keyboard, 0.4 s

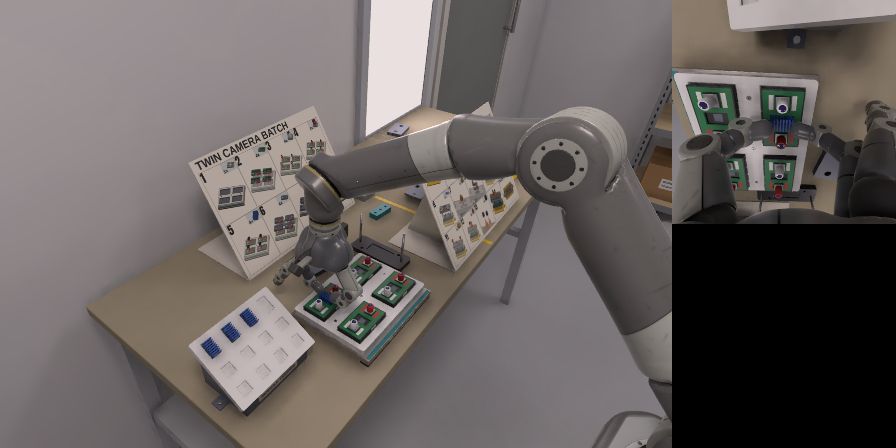R -20 685 691, 0 100 0, -78 0 62, 22, tips 0 -26 158, 30 110 168, 0 19 160, -30 110 168. Base. Camera 739, 0 59 81, 100 0 0

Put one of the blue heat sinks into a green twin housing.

> thumb 0 -4 1 middle 0 4 1
